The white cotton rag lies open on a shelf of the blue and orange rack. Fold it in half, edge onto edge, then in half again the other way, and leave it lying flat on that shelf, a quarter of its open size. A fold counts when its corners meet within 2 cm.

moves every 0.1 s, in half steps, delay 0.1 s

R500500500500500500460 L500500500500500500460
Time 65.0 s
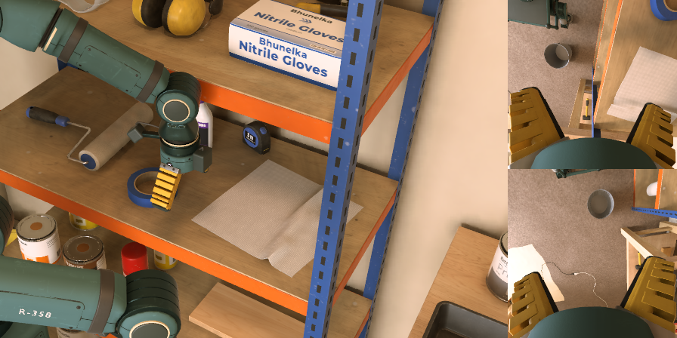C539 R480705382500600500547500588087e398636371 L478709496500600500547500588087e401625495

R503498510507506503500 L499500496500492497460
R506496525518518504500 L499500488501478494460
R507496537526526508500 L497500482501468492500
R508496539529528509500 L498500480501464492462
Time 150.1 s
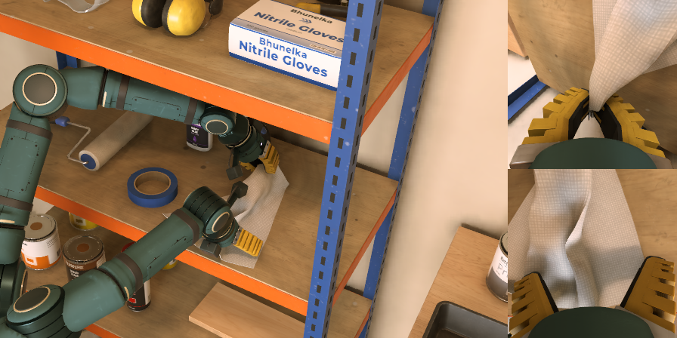C539 R499757513521585548592500460084e428726432 L517739552552583521419540544004e409685533

R483480487500510500472
R486498488500508500500
R494510492
R498522497
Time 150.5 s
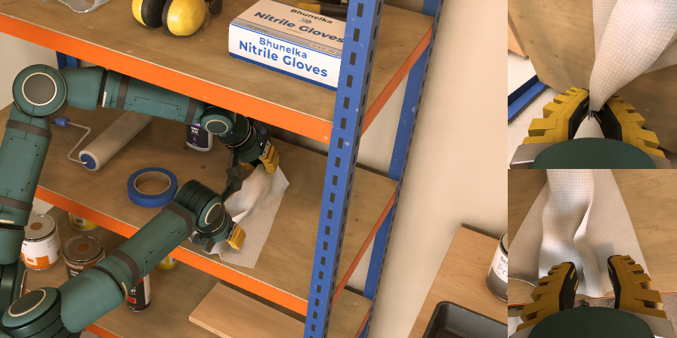C539 R496753511524585547590500456038e431720423 L517739552552583521419540544004e409685533

R500526500
R500526500e502502496
R500520500500500500508
R500510500 L501500502
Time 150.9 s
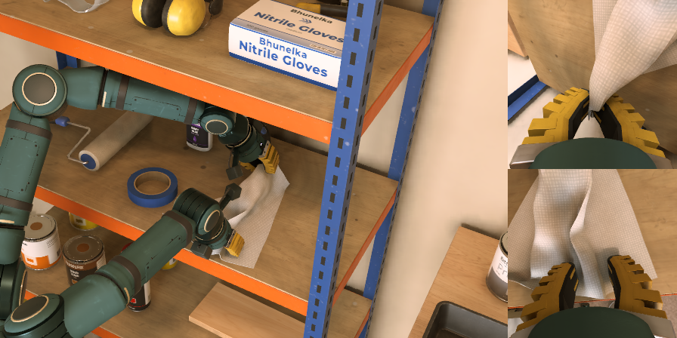C539 R496758511524585547590500456038e431720422 L517739552552583521419540544004e409685533

R503508500500500500517 L502500503
R512508499 L504502505
R520510498500500500525 L502502506
R526510496 L502500506
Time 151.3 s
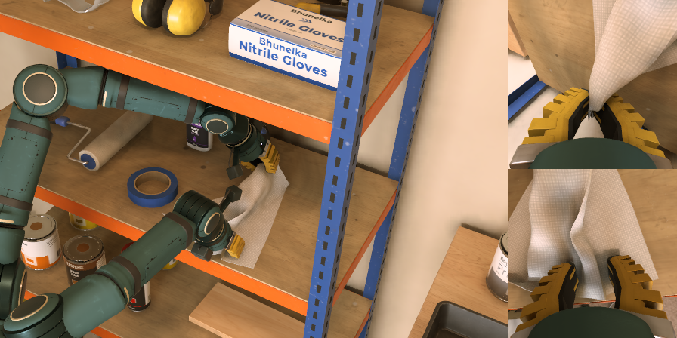C539 R497758510524585548590500456038e431722423 L518739553552583521419540544004e409686533

R526510496 L504500505
R524508500 L504500505
R523508498498500501505 L504502505
R516498498
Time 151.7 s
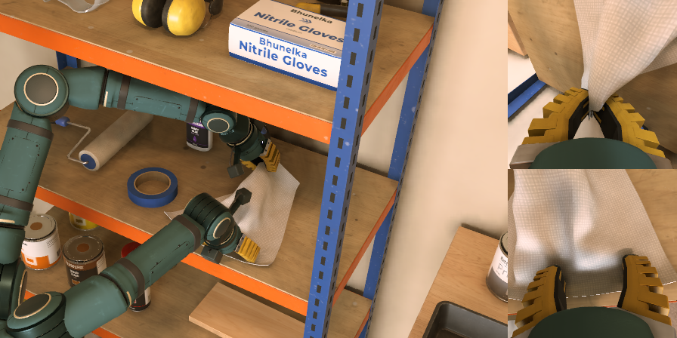C539 R502758510524585548590500456064e430725427 L518739554552583521419540544004e410686534

R504484499500500500490
R490468507500500500490
R478462511500500500465
R459472525
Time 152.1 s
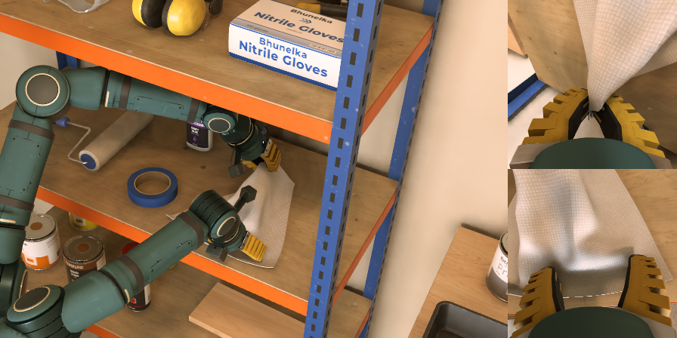C539 R503755510523585547590500456071e428725432 L518739554552583521419539544004e410686534

R446490527
R450506524
R467514516
R486514508
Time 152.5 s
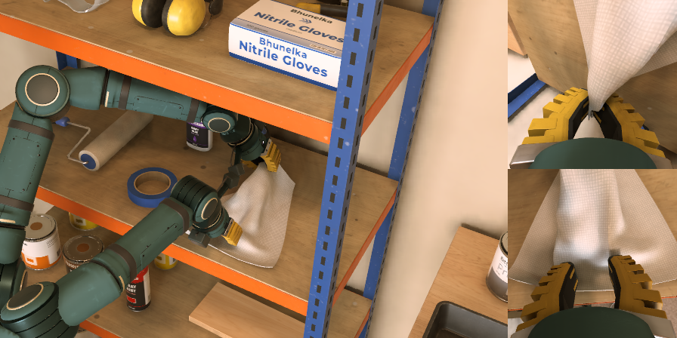C539 R493753515523585547590500456038e429719426 L518739554552583521419540544004e410686534

hold
hold
hold
R503504500500506500500
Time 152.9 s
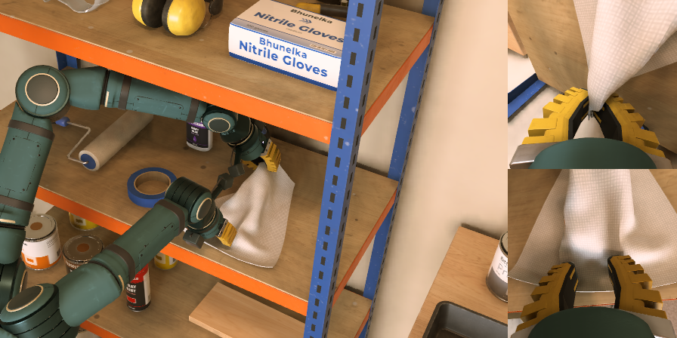C539 R492754516523585547590500456038e429719426 L518739554552583521419540544004e410686534

R507510500502512499500
R507516500
R504518499
R502516499
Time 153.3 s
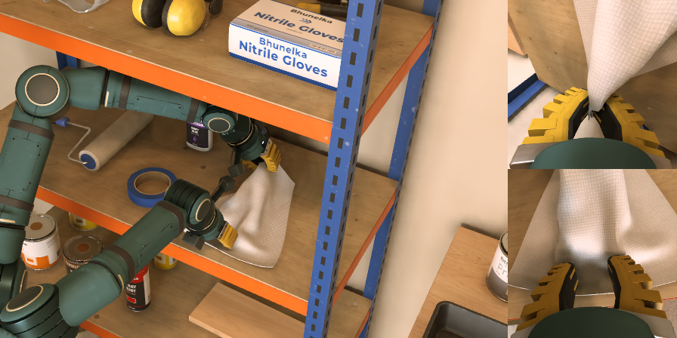C539 R493757516526585547587500451038e430720425 L518739554552583521419540544004e410686534

R500510500500500500490
hold
R499504498498500501490
R499504498498500501490
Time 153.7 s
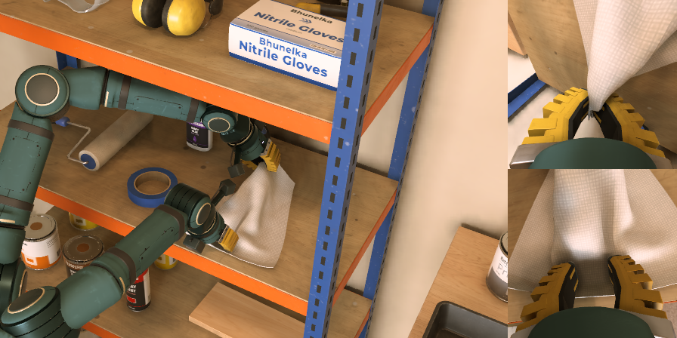C539 R493758515526584547587500451031e430720425 L518739554552583521419540544004e410686534

R499504498500500500490
R498504497500500500490
R499504496500500500490
hold
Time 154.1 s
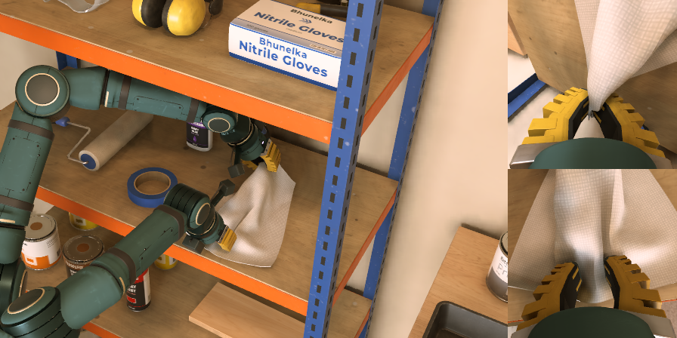C539 R493758515526585547587500451025e430719424 L518739554552583521419540544004e410686534

R499504498500500500490
R499504498500500500490
R500504497498500501490
hold
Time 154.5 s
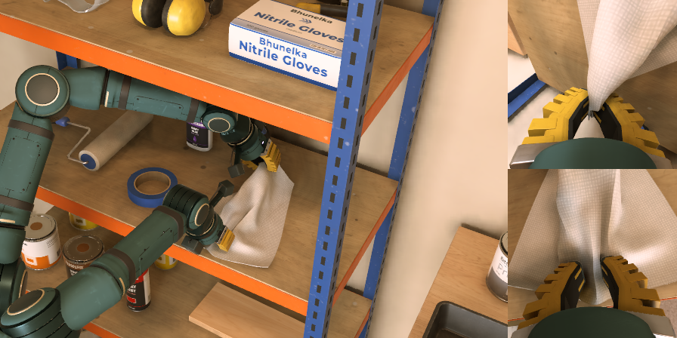C539 R493758515526584547587500451023e430719423 L518739554552583521419540544004e410686534

R500504500500500500490
R500504500500500500492
hold
hold
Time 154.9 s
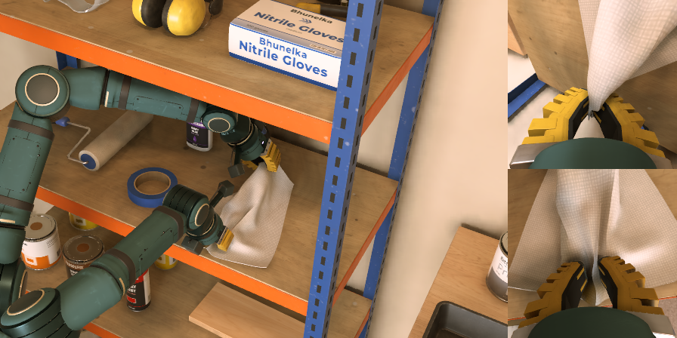C539 R493758514526585546587500451016e430719423 L518739554552583521419540544004e410686534

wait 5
R501506502
hold
hold
hold
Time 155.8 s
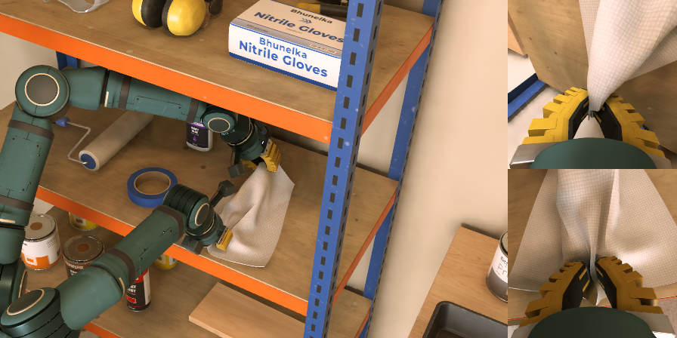C539 R493758515526585546587500451009e430719424 L518739554552583521419540544004e410686534

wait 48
R500504500
R500500500
R503496500
R501490502
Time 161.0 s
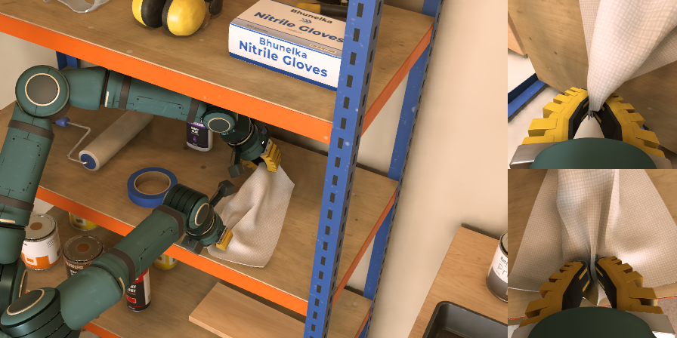C539 R493758515526585546587500451009e430719424 L518739554552583521419540544004e410686534

R500482500
R499478498500500500491
R500476500
R500506500
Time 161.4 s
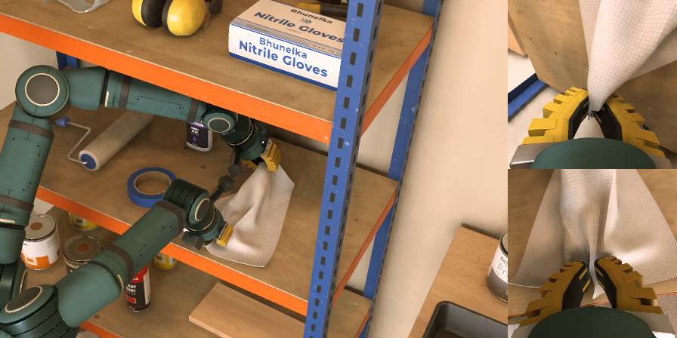C539 R493754514526585546587500451008e429718424 L518739554552583521419540544004e410686534

hold
hold
hold
hold
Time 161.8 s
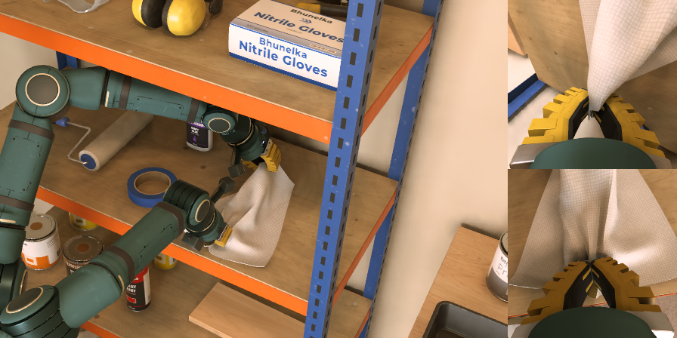C539 R493756514526585546587500451000e430718424 L518739554552583521419540544004e410686534

hold
R501500502500500500529
R501496502
R500492503
R501492502
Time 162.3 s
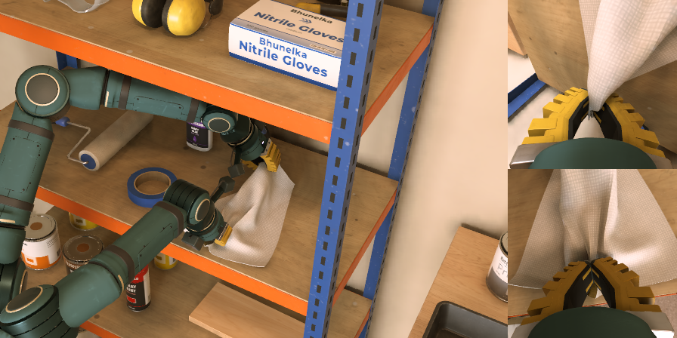C539 R493755515526585546587500451001e429718425 L518739554552583521419540544004e410686534

R500494503
R500502503
R498510501
R500516500
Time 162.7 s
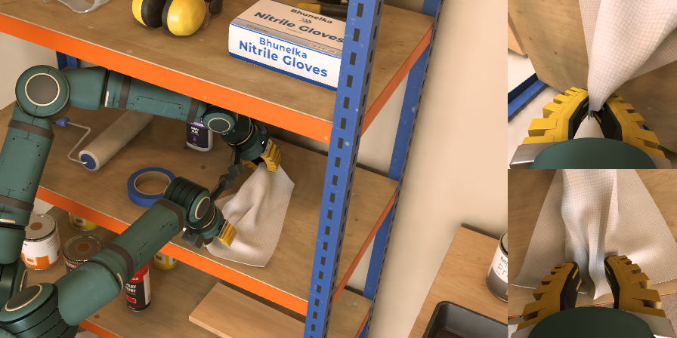C539 R493755515526585546587500451031e429718425 L518739554552583521419540544004e410686534

R502520499
R500518500
R500514500500500500492
hold
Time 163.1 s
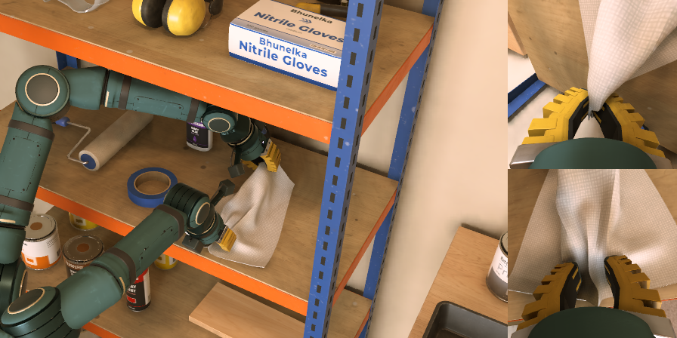C539 R493758515526585546587500451031e430719424 L518739554552583521419540544004e410686534

R499506498500500500490
R499506496
R499506496500500500490
R500506497498500501490
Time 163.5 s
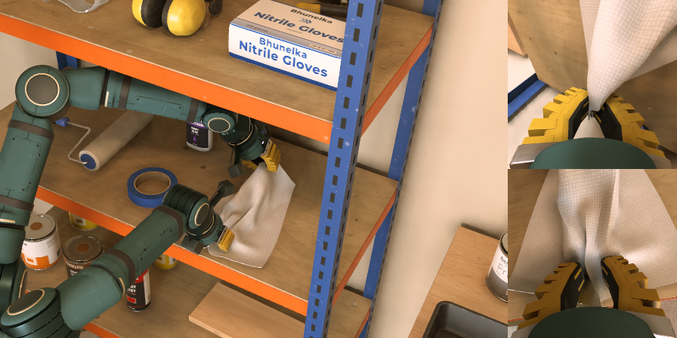C539 R493758515527584547587500451018e430719423 L518739554552583521419540544004e410686534

R499506498498500501491
hold
hold
hold
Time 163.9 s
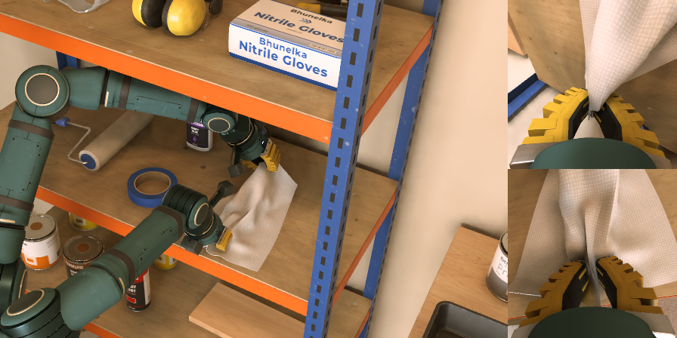C539 R492758514526585546587500451011e430719423 L518739554552583521419540544004e410686534

hold
R502506499500500500496
R502506499500500500509
hold
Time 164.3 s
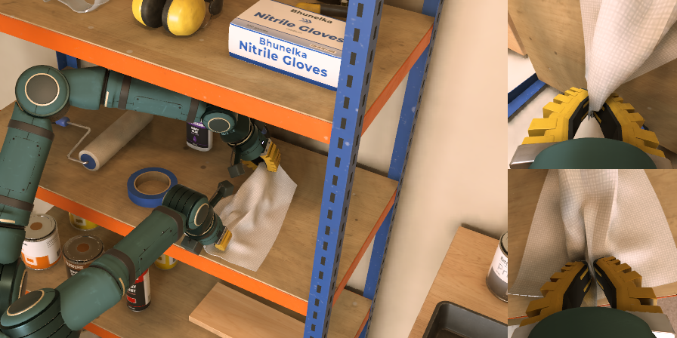C539 R492758514526585546587500451005e430719423 L518739554552583521419540544004e410686534

hold
hold
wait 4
R500500500500500500505
R500492500498500501519
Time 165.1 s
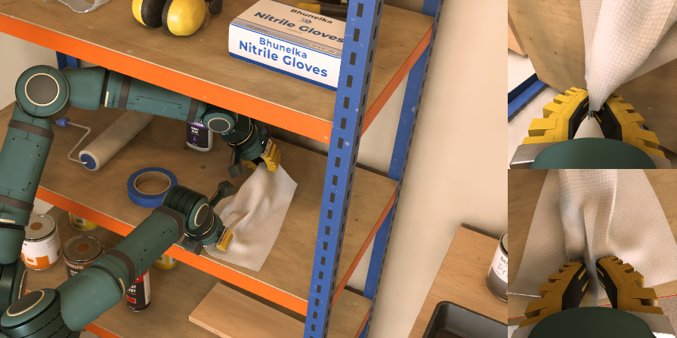C539 R492758514526585546587500451011e430719423 L518739554552583521419540544004e410686534

R501488502
R501486504
R504494505
R504500505
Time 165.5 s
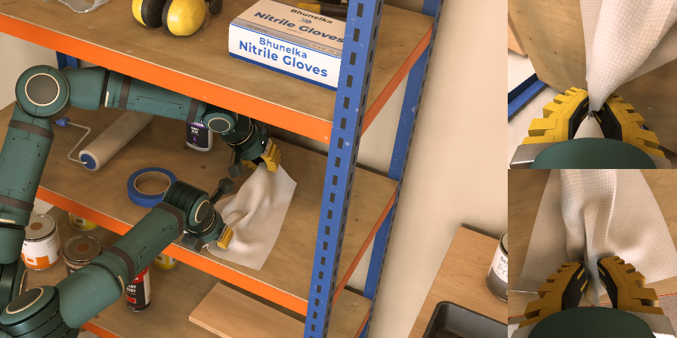C539 R493756515526585546587500451031e430719425 L518739554552583521419540544004e410686534

R502510503
R498514501
R499516498
R500512500500500500492
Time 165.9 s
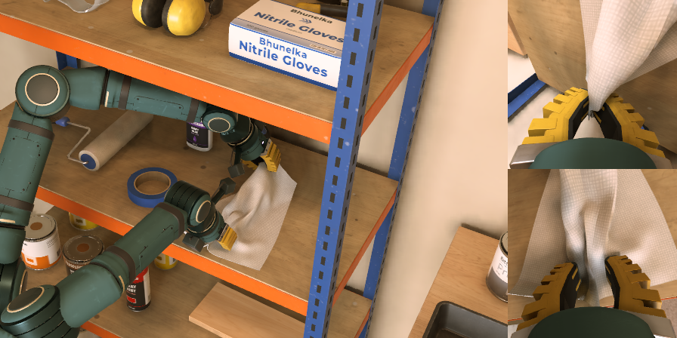C539 R493757515526585546587500451032e430720425 L518739554552583521419540544004e410686534

hold
R499508498500498500490
hold
R499508496
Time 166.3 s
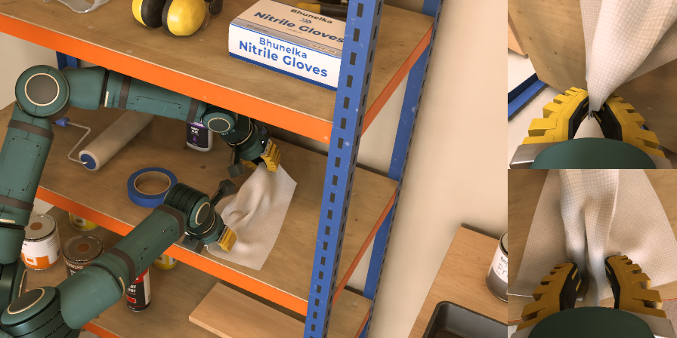C539 R493758515526585546587500451032e430720424 L518739554552583521419540544004e410686534

R500508497500500500490
R499508496498500501490
R499508498498500501491
R499508498498500501491
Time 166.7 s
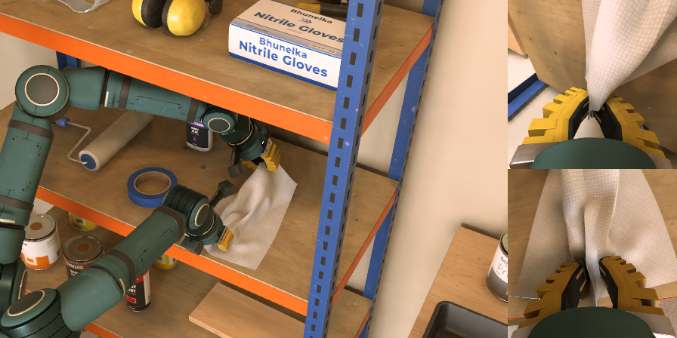C539 R493758514526585546587500451018e430719423 L518739554552583521419540544004e410686534

R499508498500500500494
R500508497500500500495
R502506499
R501502502
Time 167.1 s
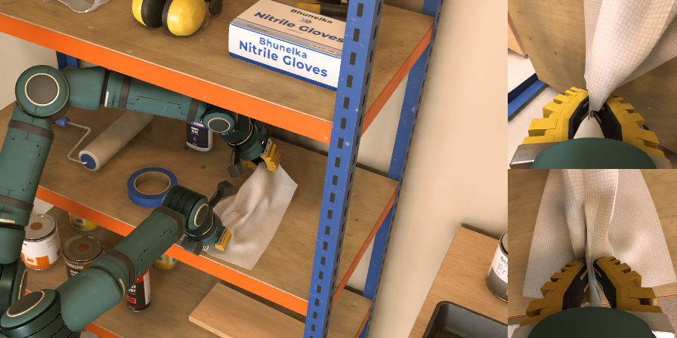C539 R492758514526585546587500451005e431719422 L518739554552583521419540544004e410686534

R501498502
R500494500
R500488500
R500484500
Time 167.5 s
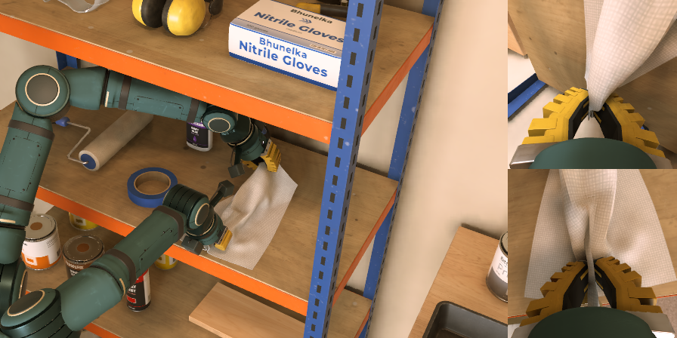C539 R492757514526585546587500451004e430719423 L518739554552583521419540544004e410686534

R500482500
R500482500
R500488500
R500496500
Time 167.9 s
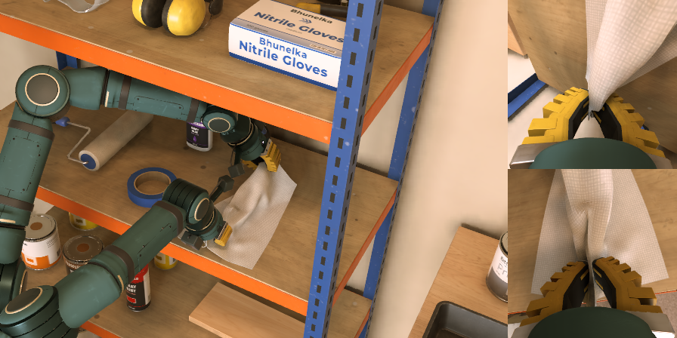C539 R492753514526585546587500451003e430717424 L518739554552583521419540544004e410686534

hold
hold
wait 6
R502492499499500498500 L503498500499500498500
R503482498498500497500 L503496500
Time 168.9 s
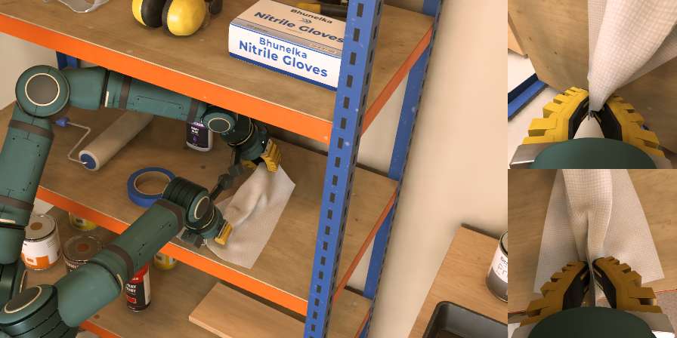C539 R492753514526585546587500451003e429717424 L519739554552583521419540544004e410686534

R506472498494500492500 L504492502498500497500
R508468497493500487500 L506490501498500494500
R508462497490500483500 L507490503498500494500
R511460495488500479500 L506492501498500494500
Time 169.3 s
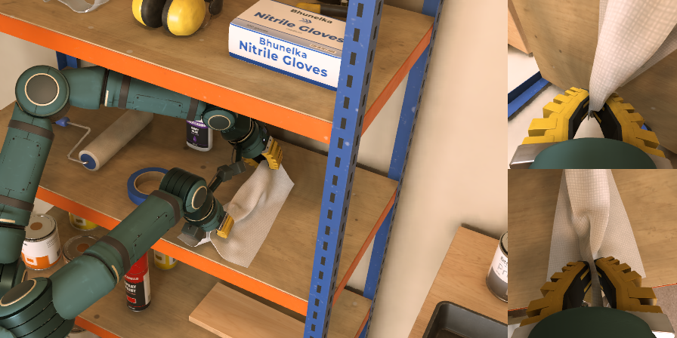C539 R494746513533585542587490451003e427714426 L520737554555581520421543543004e410687534

R511460495484500475500 L507490500498500494500
R513460493482500471500 L507490503498500494500
R513462493482500471500 L508488501498500494500
R514464495482500471500 L507490503496500495500
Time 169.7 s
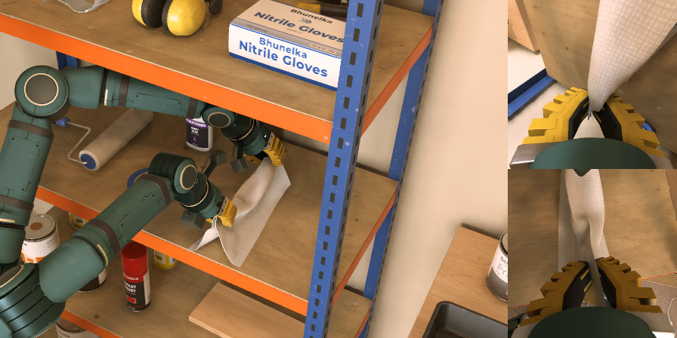C539 R496738512549581532583468454003e423709428 L521735555558579518423547543004e409687535

R511468495482500471500 L506492501496500495500
R509474496484500475500 L504494499496500495500
R505484496491500484500
hold
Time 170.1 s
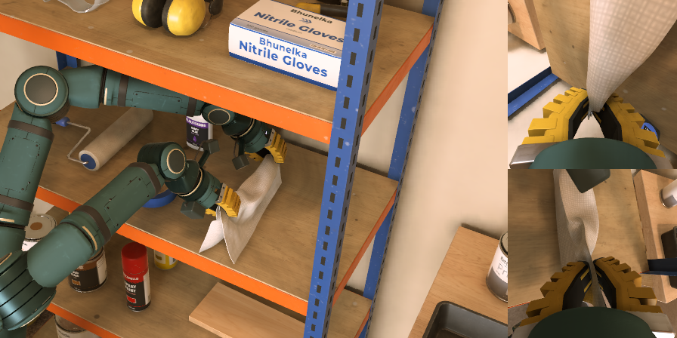C539 R498733511561575524577451458003e421706430 L522734555560578517424550542004e409688535

R502500499
hold
R500500500
hold
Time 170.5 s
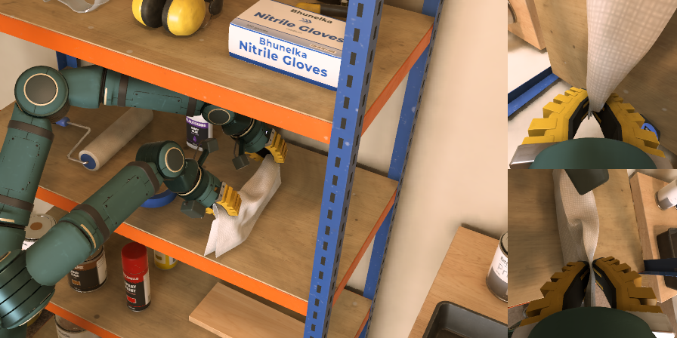C539 R498733511562575524576450459003e420705430 L522734555561578517424550542004e409688536

hold
hold
hold
hold
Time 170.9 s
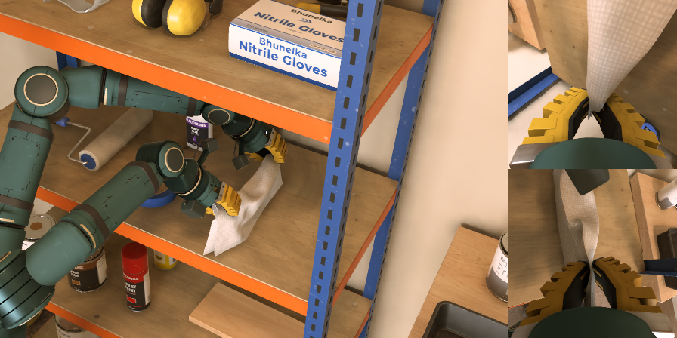C539 R498733511562575524576450459003e420705430 L522734555561578517424550542004e409688536

hold
hold
hold
hold
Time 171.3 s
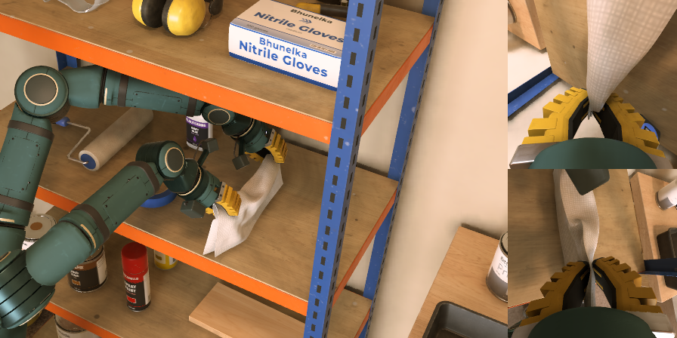C539 R498733511562575524576450459003e420705430 L522734555561578517424550542004e409688536

hold
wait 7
R489498505 L490498507498500494500
R479498512499500498500 L479498512496500491500e466514517
R469500518496500495500 L467502516495500489500e451560555
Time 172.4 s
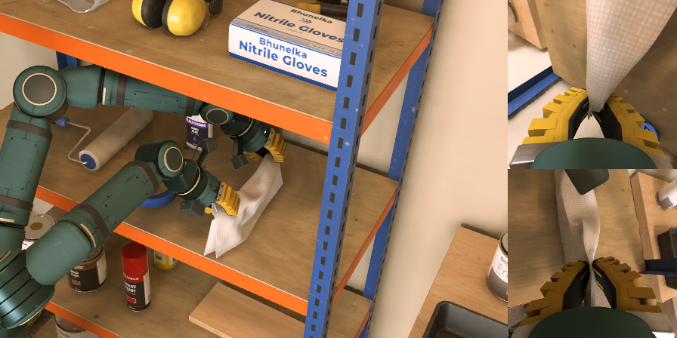C539 R497733512562575523576450459003e420705430 L520734556563576516426553541004e406689537

R467506519497500492500 L466506517495500489500e446600579
R464512521497500492500 L465514523495500489500e448618578
R458522523495500494500 L459522525496500491500e451626565
R452530525495500494500 L451532528497500492500e456632555
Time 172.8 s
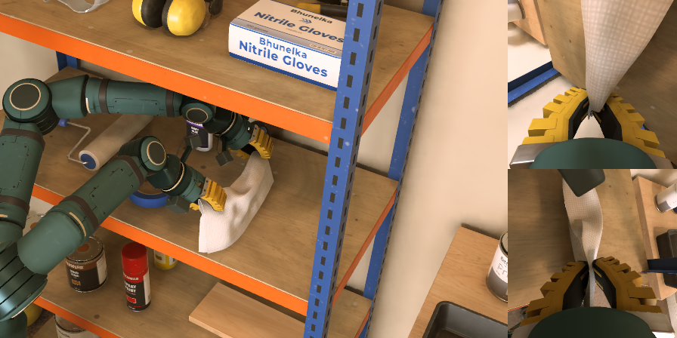C539 R489735516566572521573445460003e417701431 L512736560568572513430560539004e395711552

R450542529 L451540531e461628541
R451546528 L454546528e466614527
R456548525 L458548523498502501500e473600517
R459546522 L459548522497502502500e473590510
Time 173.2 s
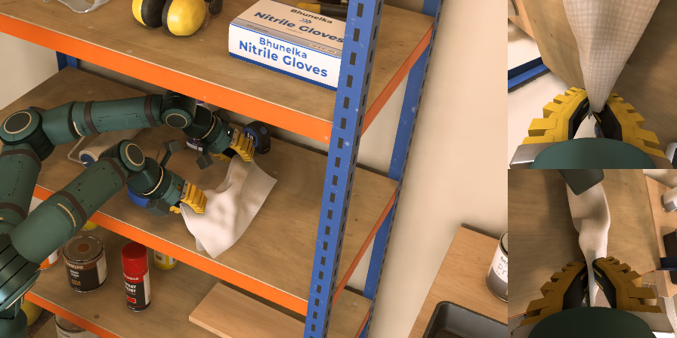C539 R480743521567571520572443461003e415700433 L504744565570570512431562538004e389730558

R465546520 L465546520e484580505
R470544517e489504515 L472544516e486574501
R477538512 L478538511498502501500e492562499
R483520510 L484522509e489534498
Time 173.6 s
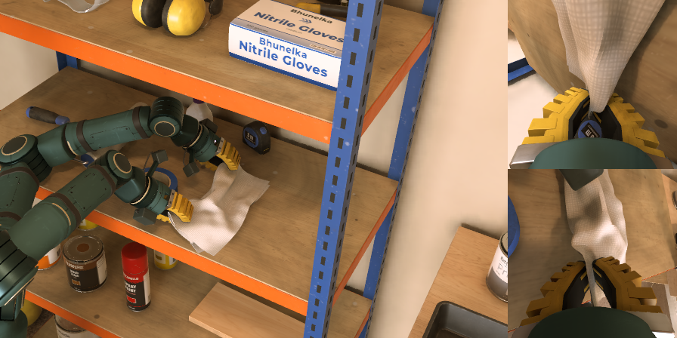C539 R473754525567571521572443461004e413702437 L497751568569571511431561538004e385747559

R509488496 L500504503501500502500
hold
hold
hold
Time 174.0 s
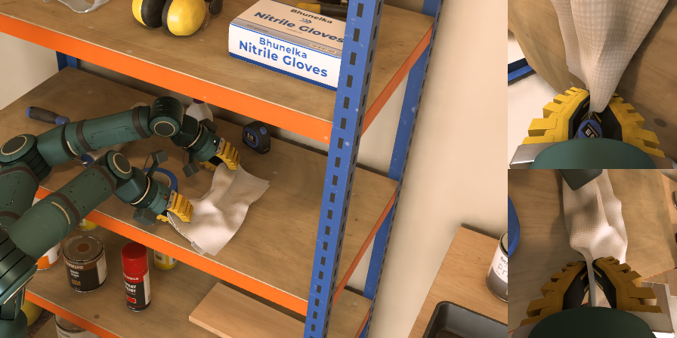C539 R474752525567571521572443461003e413701437 L497752569569572511431561539004e385747559

R498498501 L500498500
hold
R500500500 L500500500
R500498500 L500500500498500501500
R503488498 L505490496499504513500
R508476494 L513478493500508527500
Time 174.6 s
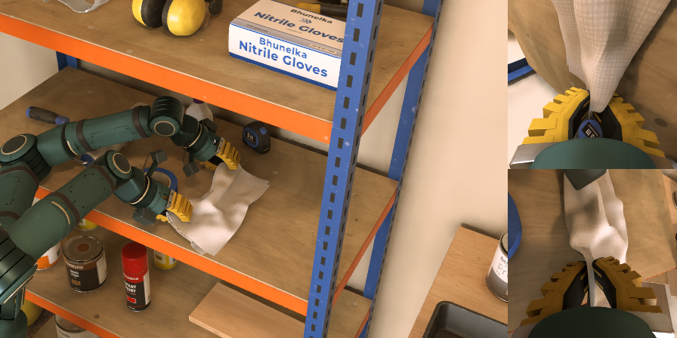C539 R474752525567571520572443461003e413701437 L497752569568572511430560538004e386745559

R515468489 L519468489500508534500
R521468488501500502500 L525466487501508536500
R528464484502500503500 L531464485505506538500e585428485
R536460481502500503500 L539460482509504536500e592430477
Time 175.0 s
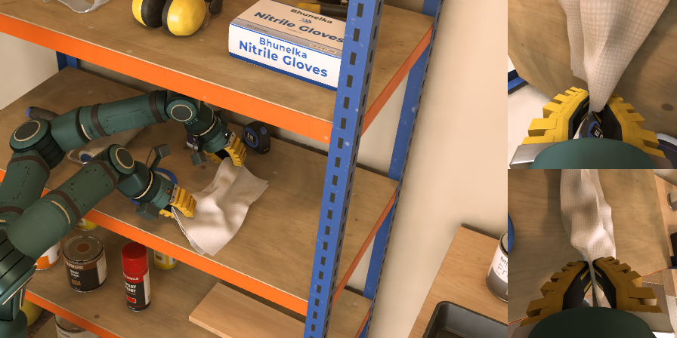C539 R476746523567571521573444461003e413700435 L500747567553585508421545543004e396734558

R542458477504500505500 L545456477510502530500e590436471
R544456475 L546454474509500523500e581444468
R548456475 L547454473e568458471
R552456472 L552456472502500499500e554476476
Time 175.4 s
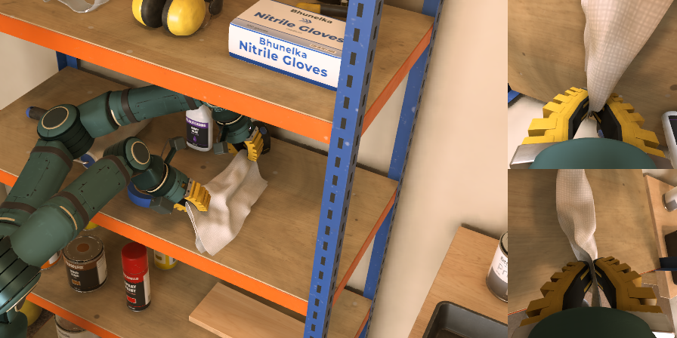C539 R486736518565573522574446460003e416701432 L510737562532594513414523546004e417719551

R553464471 L553464474498500487500
R557470473500500500500 L554470473495498479500
R557480473 L554478473491498474500
R556488474 L553488474490498473500
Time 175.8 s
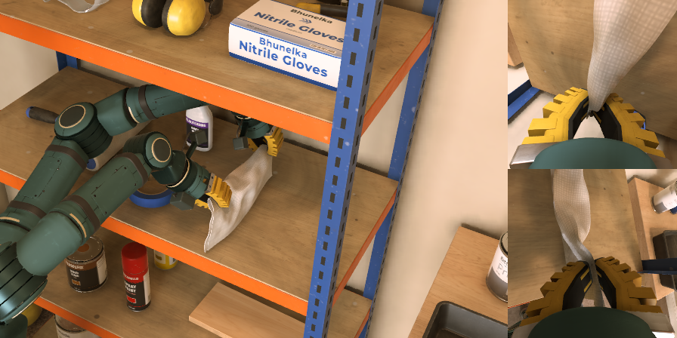C539 R495730513565573522574447460003e418704432 L520730557539591512416530546004e423718549

R548494478500500500500 L546496479491498474500e512526503
R540498481 L539500482494498477500e511524505
R526500488 L526502488498498484500e504520505
R515500494 L513500493500498490500
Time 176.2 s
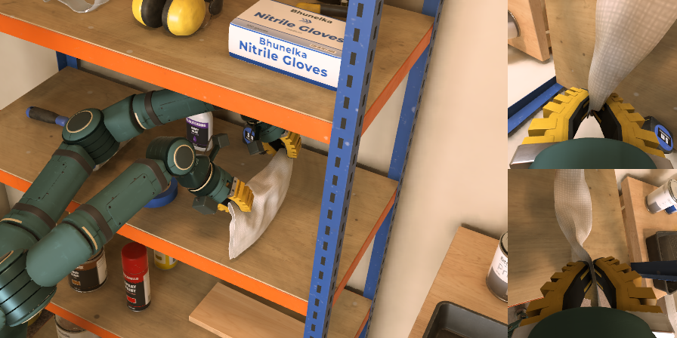C539 R506728508564574522575447460003e420711436 L530729552555583507423548542004e426723549

L505500496
L502500499500500497500
hold
hold
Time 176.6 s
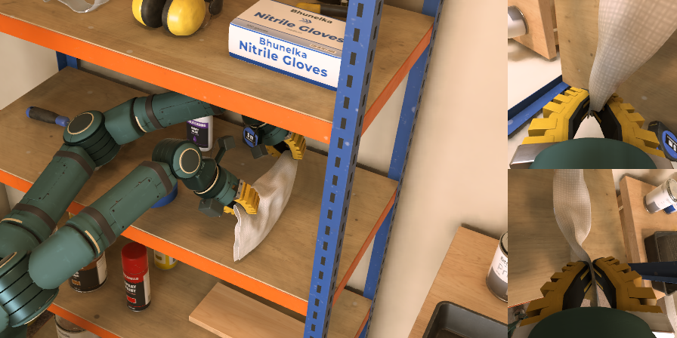C539 R507728507564573522575447460003e420712436 L531729551558581508424550542004e426723549

hold
hold
Le496490498
Le488464494
